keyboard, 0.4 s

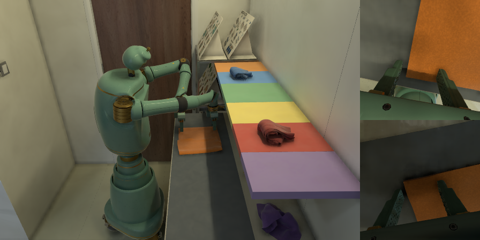R 196 894 1510, 7 100 -4, 3 -4 -100, 58. L -19 893 1502, 0 100 -4, 3 -4 -100, 58. Base. Camera 1767, -2 49 87, 100 3 0

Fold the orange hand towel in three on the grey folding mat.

R> f3 L> a1 f3
